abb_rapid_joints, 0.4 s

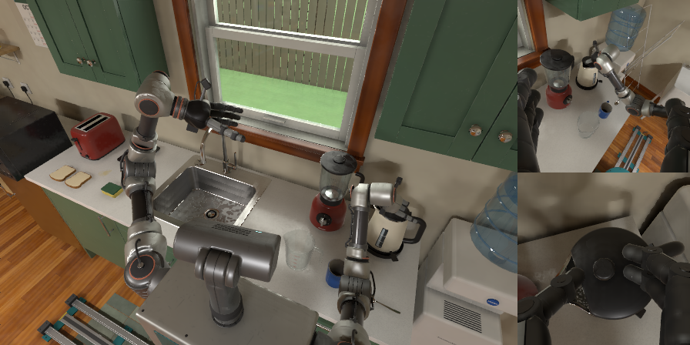R joints 51 0 -12 82 -11 -96 108, 782 -305 245, 62 -24 -74, -25 -96 10, 40, tips 0 -29 145, 23 28 147, 0 28 147, -23 101 131. L joints 99 46 -29 98 -73 88 -73, 441 184 680, 46 -79 -40, -82 -56 16, 126, tips 0 76 145, 23 -74 147, 0 -74 147, -23 -74 147. Torso joints 801. Base. Camera -165 -188 1128, 67 34 -66, 44 -90 -1
T_ROB_R: MoveAbsJ [51.3,0.2,-12.3,82.2,-11.3,-95.9,108.3], vmax, fine, tool0;
T_ROB_R: g_MoveTo 40.1;
T_ROB_R: Set_thumb [0.0,-29.4,145.2];
T_ROB_R: Set_index [23.0,27.8,147.0];
T_ROB_R: Set_middle [0.0,28.4,147.0];
T_ROB_R: Set_ring [-23.0,101.1,130.6];
T_ROB_L: MoveAbsJ [99.1,46.2,-29.1,97.8,-72.7,88.1,-73.2], vmax, fine, tool0;
T_ROB_L: g_MoveTo 126.1;
T_ROB_L: Set_thumb [0.0,75.8,144.9];
T_ROB_L: Set_index [23.0,-74.1,146.5];
T_ROB_L: Set_middle [0.0,-74.1,146.5];
T_ROB_L: Set_ring [-23.0,-74.1,146.5];
Set_torso [801.0];
Set_base [0.0,0.0,0.0];

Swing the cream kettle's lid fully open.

T_ROB_R: MoveAbsJ [51.3,0.3,-12.2,81.0,-11.0,-94.6,108.5], vmax, fine, tool0;
T_ROB_R: g_MoveTo 38.7;
T_ROB_R: Set_thumb [0.0,-28.1,144.9];
T_ROB_R: Set_index [23.0,25.7,147.0];
T_ROB_R: Set_middle [0.0,26.4,147.0];
T_ROB_R: Set_ring [-23.0,103.2,128.5];
Set_base [0.0,0.1,0.0];
